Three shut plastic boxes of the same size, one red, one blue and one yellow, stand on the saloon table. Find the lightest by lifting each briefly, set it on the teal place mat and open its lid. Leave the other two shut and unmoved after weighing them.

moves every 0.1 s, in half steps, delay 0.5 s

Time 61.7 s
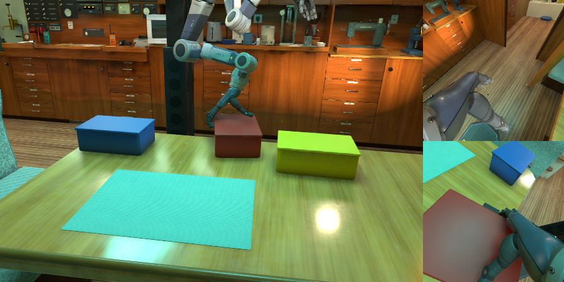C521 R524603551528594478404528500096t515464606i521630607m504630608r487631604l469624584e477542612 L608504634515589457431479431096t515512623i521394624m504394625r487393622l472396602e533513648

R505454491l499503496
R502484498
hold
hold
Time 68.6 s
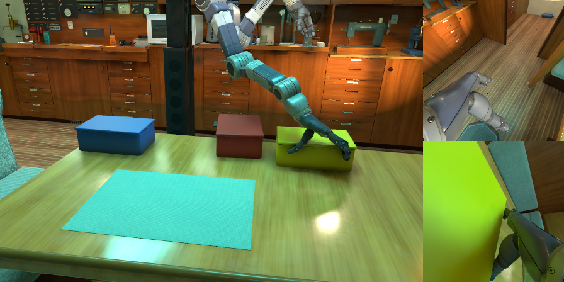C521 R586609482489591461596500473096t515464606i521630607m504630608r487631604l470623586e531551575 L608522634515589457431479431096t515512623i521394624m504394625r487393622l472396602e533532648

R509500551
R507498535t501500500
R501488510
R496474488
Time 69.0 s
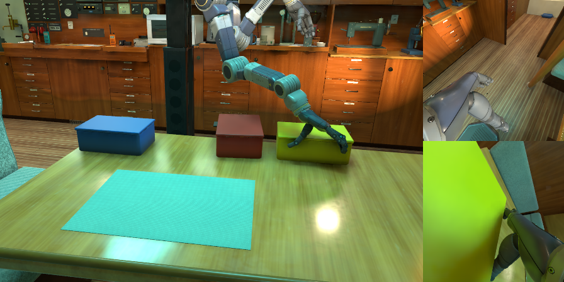C521 R589609496489591461596500473096t515464606i521630607m504630608r487631604l470623586e528557586 L608522634515589457431479431096t515512623i521394624m504394625r487393622l472396602e533532648

R496450482
R497432490
R498446498
hold
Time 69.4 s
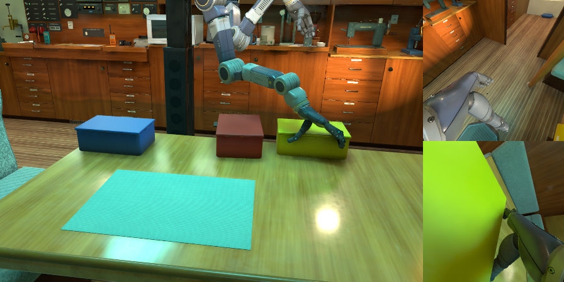C521 R591609506489591461596500473096t515463606i521630607m504630608r487631604l470623586e524560592 L608522634515589457431479431096t515512623i521394624m504394625r487393622l472396602e533532648

R498496502
hold
R498498502
R494480519493492511500
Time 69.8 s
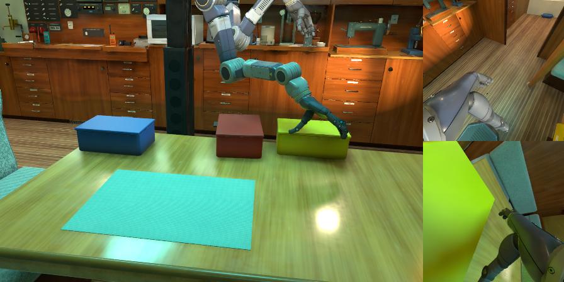C521 R590600503489591461596500473096t515463606i522630607m504630608r487631604l470623586e526559591 L608522634515589457431479431096t515512623i521394624m504394625r487393622l472396602e533532648

R489456540485482526500
R488440558481476537500
R487434568479470543500
R491444582482464547500
R498460593488460546500i499500500
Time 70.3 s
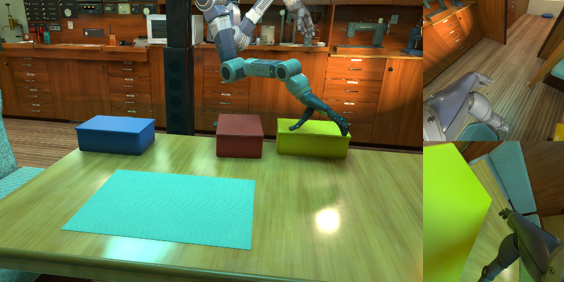C521 R590597503489591461596500473096t515463606i522630607m504630608r487631604l470623586e526559590 L608522634515589457431479431096t515512623i521394624m504394625r487393622l472396602e533532648

R503476600494458545500
R508490608500456546500
R511496612502454546500
R511496612502454544500
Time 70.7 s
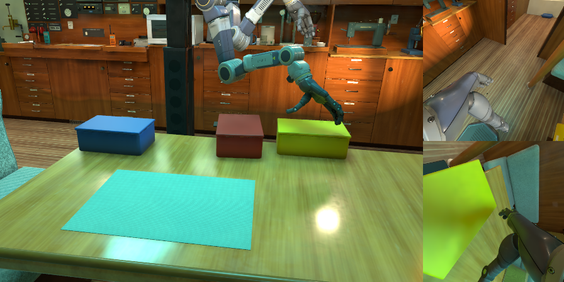C521 R587585514476581446597522489096t515463606i522630607m504630608r487631604l470623586e524560594 L608522634515589457431479431096t515512623i521394624m504394625r487393622l472396602e533532648

R510502604500456544500
R506512594496458545500
R501532566484464547500
R494552533472470544500
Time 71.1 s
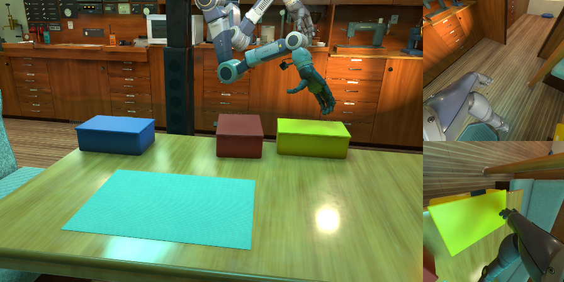C521 R588579534470568433584553516096t515463606i521630607m504630608r487631604l470623586e523561597 L608522634515589457431479431096t515512623i521394624m504394625r487393622l472396602e533532648

R487566508465474541500
R483572496461476538500
R485568492462478533500
R487558492467480529500
